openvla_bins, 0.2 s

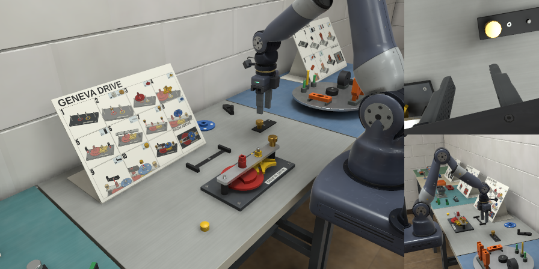R 211 -93 1122, 5 89 45, 59 -39 71, 47. Base. Camera 1406, -4 -89 -46

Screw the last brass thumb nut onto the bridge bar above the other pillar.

129 125 155 126 85 106 110 128 128 128
